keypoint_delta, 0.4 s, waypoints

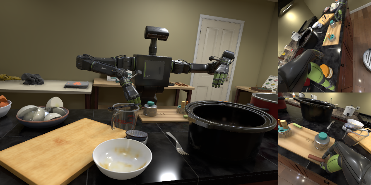R 26 296 933, 40 91 12, 28 1 -96, 3, tips 15 32 125, 16 56 126, 7 44 63, -10 41 57, -22 41 51. L 531 154 1110, 0 100 0, 61 0 79, 96, tips 15 12 123, 21 -106 124, 4 -106 125, -13 -107 122, -28 -104 102. Base. Camera 325, 2 22 98, 100 -8 0

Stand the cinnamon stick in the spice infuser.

R500488501501500496499500504t502507498i501495498m500500502r500501501l501500502 L500500500 B500500500
